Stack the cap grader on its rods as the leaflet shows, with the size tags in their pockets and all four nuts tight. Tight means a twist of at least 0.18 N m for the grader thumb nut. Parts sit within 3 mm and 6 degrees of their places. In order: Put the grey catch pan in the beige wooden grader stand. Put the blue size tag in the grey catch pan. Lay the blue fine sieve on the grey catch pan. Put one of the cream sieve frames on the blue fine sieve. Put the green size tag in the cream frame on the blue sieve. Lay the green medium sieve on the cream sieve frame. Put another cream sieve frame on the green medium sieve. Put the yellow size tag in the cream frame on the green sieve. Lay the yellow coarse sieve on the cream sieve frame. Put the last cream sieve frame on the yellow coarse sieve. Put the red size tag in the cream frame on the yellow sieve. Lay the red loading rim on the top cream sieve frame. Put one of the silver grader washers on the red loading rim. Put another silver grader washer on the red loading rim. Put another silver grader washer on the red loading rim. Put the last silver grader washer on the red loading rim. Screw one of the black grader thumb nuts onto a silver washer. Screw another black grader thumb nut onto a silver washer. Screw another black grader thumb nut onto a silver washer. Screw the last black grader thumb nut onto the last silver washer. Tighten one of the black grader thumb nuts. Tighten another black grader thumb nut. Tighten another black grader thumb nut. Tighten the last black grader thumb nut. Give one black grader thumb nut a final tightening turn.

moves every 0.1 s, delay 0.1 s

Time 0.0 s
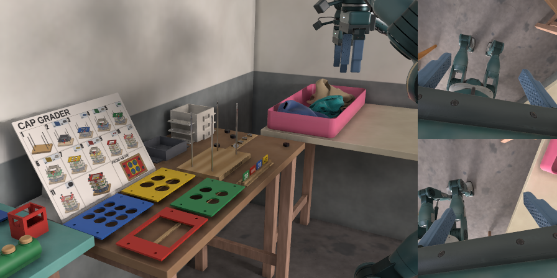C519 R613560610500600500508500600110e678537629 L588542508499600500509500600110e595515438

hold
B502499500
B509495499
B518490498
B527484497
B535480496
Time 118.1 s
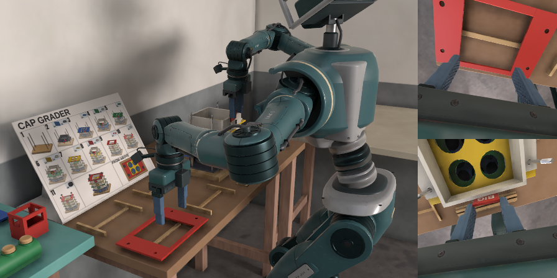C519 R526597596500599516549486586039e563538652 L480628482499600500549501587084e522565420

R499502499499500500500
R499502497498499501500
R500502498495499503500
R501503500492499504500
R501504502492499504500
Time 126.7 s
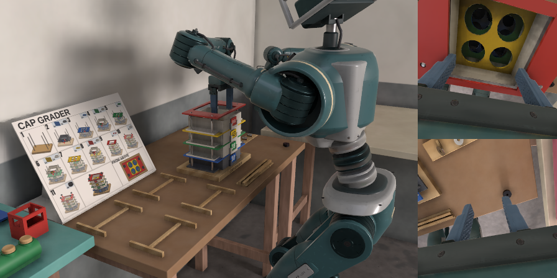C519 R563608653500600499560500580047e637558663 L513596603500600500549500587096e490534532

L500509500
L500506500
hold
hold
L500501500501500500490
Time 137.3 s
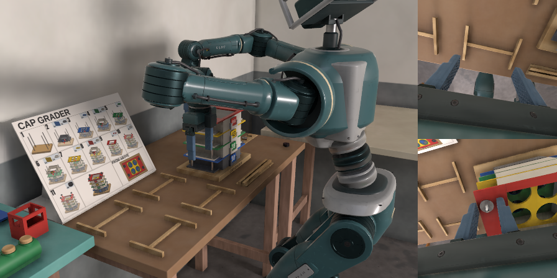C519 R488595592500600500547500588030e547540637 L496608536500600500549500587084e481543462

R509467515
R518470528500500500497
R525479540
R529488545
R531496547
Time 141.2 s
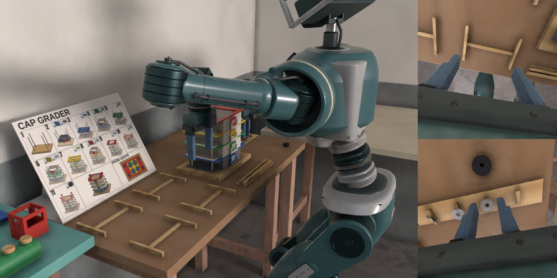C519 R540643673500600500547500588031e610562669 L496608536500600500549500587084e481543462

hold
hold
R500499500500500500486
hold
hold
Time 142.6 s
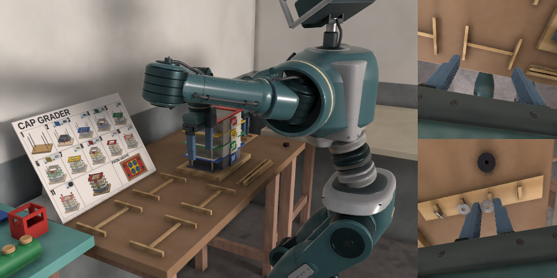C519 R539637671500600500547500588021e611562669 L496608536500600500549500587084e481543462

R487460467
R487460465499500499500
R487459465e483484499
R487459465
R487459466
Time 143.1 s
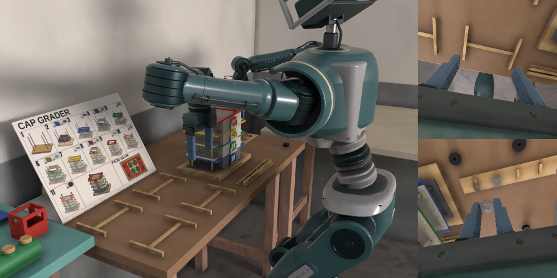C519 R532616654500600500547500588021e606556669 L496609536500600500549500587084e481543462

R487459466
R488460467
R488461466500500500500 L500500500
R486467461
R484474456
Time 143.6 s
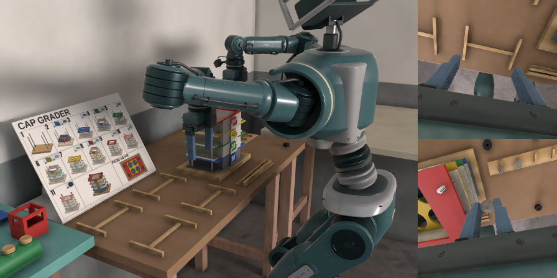C519 R526595636500600500547500588021e595547667 L496608536500600500549500587084e481543462

R481485452e462484487
R480494450e460486484
R480499449e459490481
R481500449e459492477
R481499448e460491474
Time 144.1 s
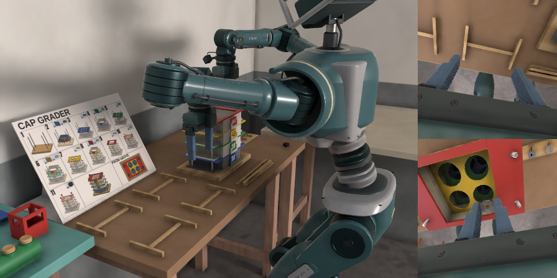C519 R515589607501600500548499588021e570539657 L496608536500600500549500587084e481543462

R481499448
R481499450
R482499454
R487504467
R493508481
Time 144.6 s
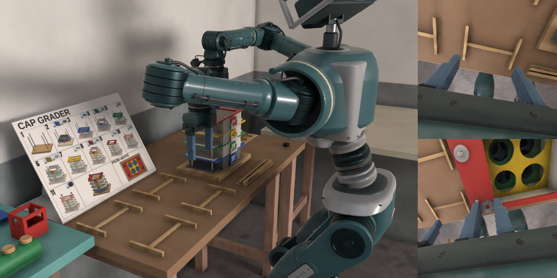C519 R506589583501600500547499588021e552536641 L496608536500600500549500587084e481543462

R497507493
hold
hold
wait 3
R501500501
hold
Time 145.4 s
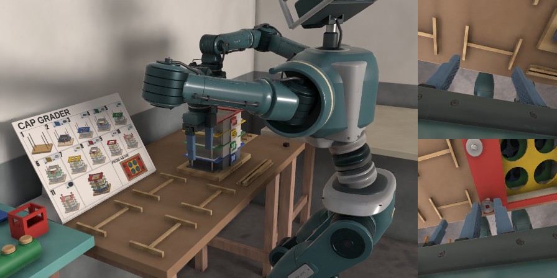C519 R505591581500600500547500588021e551537640 L496608536500600500549500587084e481543462

hold
hold
R500503500
R501505500499500499500
R501507500
R500507500
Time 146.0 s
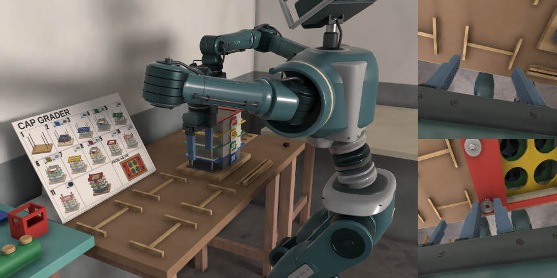C519 R506592581501600499547500588021e551538641 L496608536500600500549500587084e481543462

hold
hold
hold
hold
R500504500500500499500
R500508499500500498515
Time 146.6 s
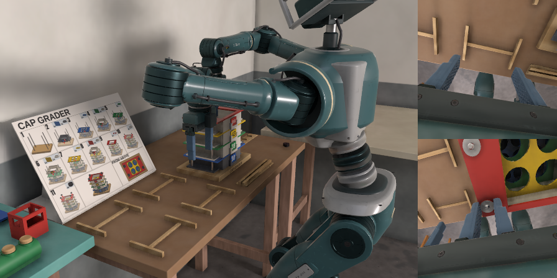C519 R506594581501600499547500588021e551539641 L496608536500600500549500587084e481543462

R500507499499500499509
R500503500
hold
hold
hold
R500488501
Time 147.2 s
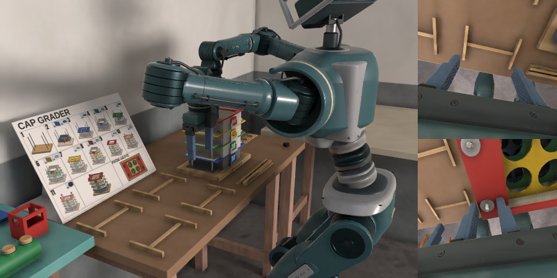C519 R506596581503600498547501588030e551540641 L496608536500600500549500587084e481543462

R502476504
R507474518
R513481535501500500504e525491521
R517484545e533493527
R518485548500500500497e537497528
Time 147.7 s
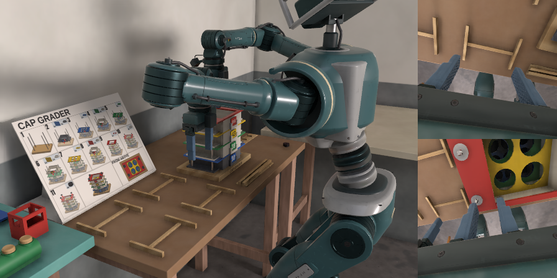C519 R509587591502600499547500588034e560536649 L496608536500600500549500587084e481543462

R518488549500500500500
R518492551
R518495551501500500500
R518499551
R519504550e539509517
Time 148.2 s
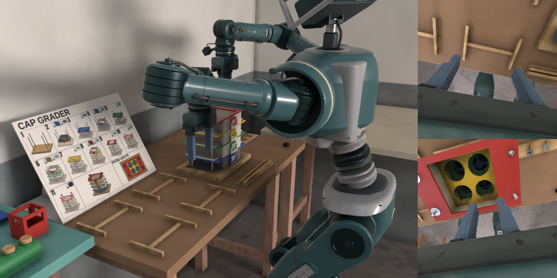C519 R518582615502600498547501588031e576538659 L496608536500600500549500587084e481543462

R518510549e537510514
R517520545501500501500
R514530540
R512539532
R509545526
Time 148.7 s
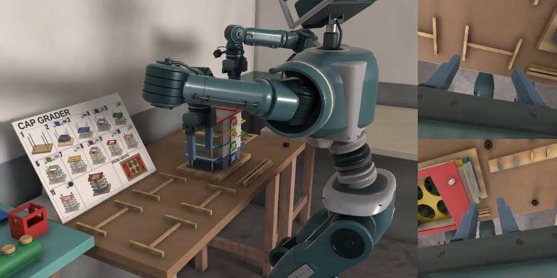C519 R527590639501600499547500588031e595545667 L496608536500600500549500587084e481543462

R508548523
R508549522
R508549522e514514502
R508549522
R508548521
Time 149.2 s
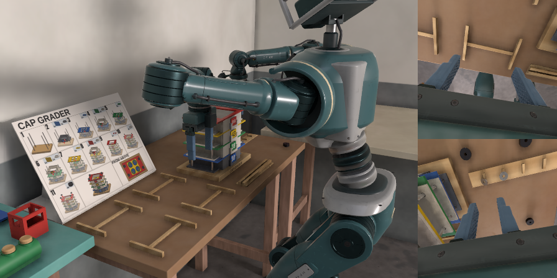C519 R531615652501600499547500588031e604555669 L496608536500600500549500587084e481543462

R508546519
R507537515
R504526511
R502513506
R501505502
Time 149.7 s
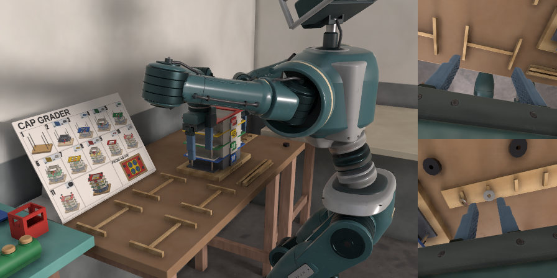C519 R535636661501600499547500588031e606562669 L496608536500600500549500587084e481543462

hold
hold
R500508500
R499516500
R500517499
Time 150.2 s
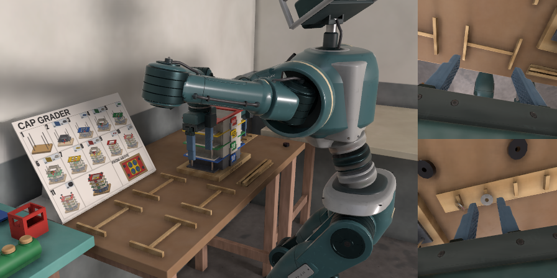C519 R535639661501600500547500588031e606562669 L496608536500600500549500587084e481543462

R500512499
R500506500
hold
hold
R500500500500500501486
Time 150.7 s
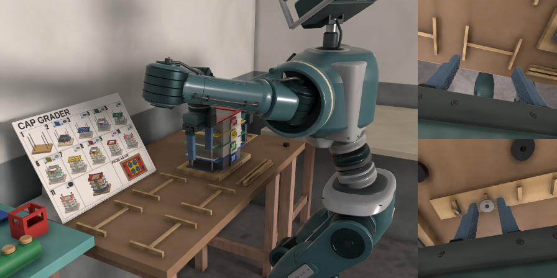C519 R535643661501600499547500588031e605564669 L496608536500600500549500587084e481543462

hold
hold
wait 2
R500499500500500500495
hold
hold
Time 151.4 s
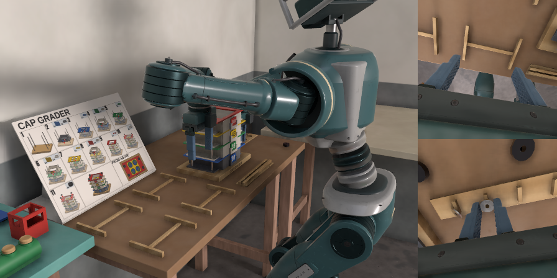C519 R535643661500600499547500588021e606564669 L496608536500600500549500587084e481543462

hold
R499490499
R497477497
R494464492e499485501
R492457488
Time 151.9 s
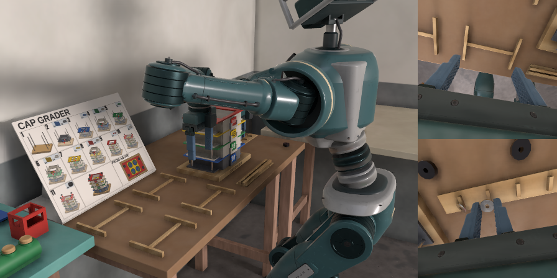C519 R534637660500600500547500588021e606563669 L496608536500600500549500587084e481543462

R489452486
R488450485500500499500
R487449485
R487450485
R487450484
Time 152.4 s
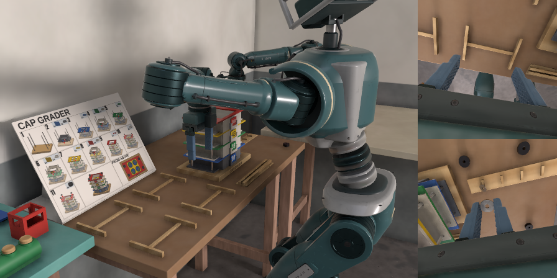C519 R528609652500600500547500588021e600553668 L496608536500600500549500587084e481543462

R486452483
R482458477e474479493
R476467471e469480491
R472480466e464485489
R471492465e464491488
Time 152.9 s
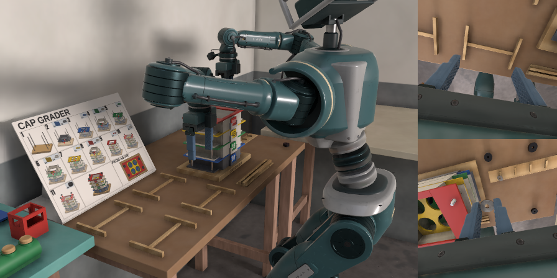C519 R519590641501600500547500588021e590545666 L496608536500600500549500587084e481543462

R479504474
R488510485
R495508495
hold
hold
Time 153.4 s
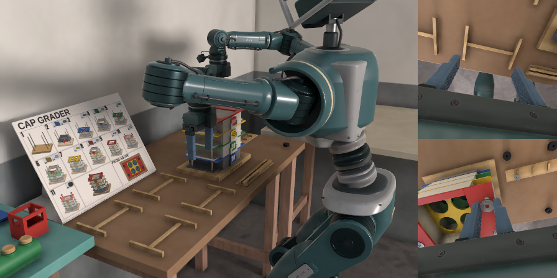C519 R511591631501600500548500588021e578543662 L496608536500600500549500587084e481543462

hold
R501503500
R501505499499499499500
R501506499
R500506500500500499500
hold
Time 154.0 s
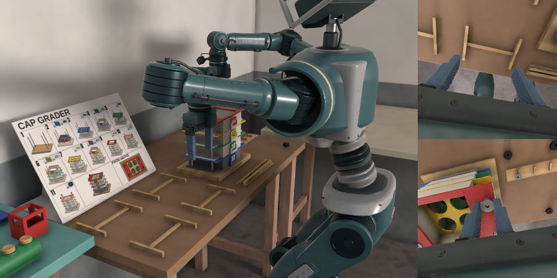C519 R511593631501600499547500588021e578544662 L496608536500600500549500587084e481543462

hold
R500500500
hold
R500501500
R500504500499500499500
R500508500499500499515
R500507500499500499510
